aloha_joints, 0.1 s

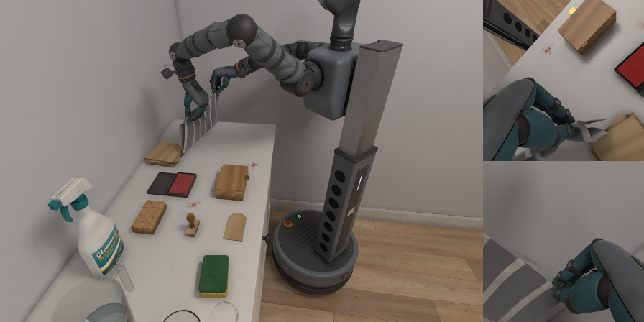R joints 89 -17 -88 81 30 -66 74, 432 289 994, 34 25 -91, 73 54 42, 0, tips 15 40 124, 21 51 126, 5 49 125, -12 47 122, -28 49 109. L joints 0 133 -29 93 -40 79 18, 285 487 994, 33 25 -91, 73 55 42, 0, tips 15 -40 125, 22 -52 126, 8 -50 127, -13 -48 122, -27 -49 109. Torso joints 684. Camera -558 851 1461, 66 -46 -60, -58 -81 -3
[0.000, 2.319, -0.498, 1.618, -0.706, 1.382, 0.308, 0.00, 0.015, -0.040, 0.125, 0.022, -0.052, 0.126, 0.008, -0.050, 0.127, -0.013, -0.048, 0.122, -0.027, -0.049, 0.109, 1.553, -0.300, -1.539, 1.418, 0.529, -1.160, 1.290, 0.00, 0.015, 0.040, 0.124, 0.021, 0.051, 0.126, 0.005, 0.049, 0.125, -0.012, 0.047, 0.122, -0.028, 0.049, 0.109, 0.684]

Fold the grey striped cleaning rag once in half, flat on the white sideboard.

[0.075, 2.332, -0.581, 1.753, -0.734, 1.303, 0.338, 0.00, 0.019, -0.077, 0.107, 0.019, -0.032, 0.117, 0.005, -0.037, 0.120, -0.012, -0.047, 0.122, -0.027, -0.049, 0.109, 1.518, -0.257, -1.565, 1.537, 0.495, -1.220, 1.341, 0.00, 0.019, 0.072, 0.108, 0.019, 0.030, 0.116, 0.004, 0.041, 0.120, -0.012, 0.048, 0.122, -0.028, 0.049, 0.109, 0.684]
